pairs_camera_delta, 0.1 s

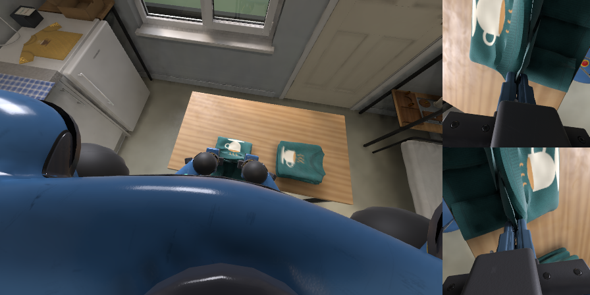R 116 71 729, 4 -5 100, 20 -98 -5, 7. L -25 47 740, 13 -3 99, -16 99 5, 7. Base. Camera 1620, 0 -36 -93

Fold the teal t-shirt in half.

R: position x=-1 y=-2 z=-12 rotation rx=-1.5 ry=+0.0 rz=+0.0 grip=+1 | L: position x=-1 y=-1 z=-12 rotation rx=-1.5 ry=-0.5 rz=+0.2 grip=+1 | base forward=+0 left=+0 turn_left=+0.0
